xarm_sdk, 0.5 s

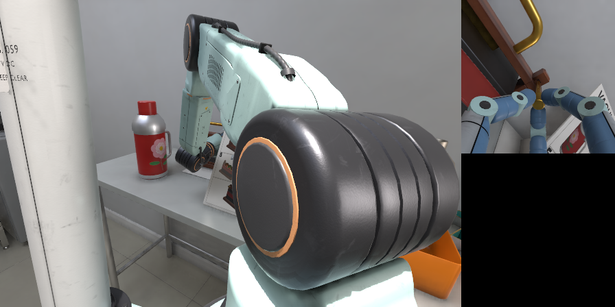R 644 261 1013, 97 -24 3, -22 -84 50, 9, tips 0 -12 146, 11 6 146, -11 6 146. Base. Camera -174 33 1238, 91 25 -32, 27 -96 3
arm.set_servo_cartesian([644.0, 261.5, 1013.1, 87.0, -59.9, 78.5])
arm.set_gripper_position(52)
arm.move_thumb(0.0, -11.7, 146.2)
arm.move_index(10.9, 6.3, 146.1)
arm.move_middle(-11.0, 6.4, 145.8)
base.move(0.0, 0.0, 0.0)

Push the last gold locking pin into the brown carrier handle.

arm.set_servo_cartesian([656.0, 258.8, 1013.2, 87.0, -59.9, 78.6])
arm.set_gripper_position(0)
arm.move_thumb(0.0, -4.4, 142.6)
arm.move_index(0.5, 0.8, 140.4)
arm.move_middle(0.0, 3.4, 140.8)
base.move(0.1, 0.2, 0.0)
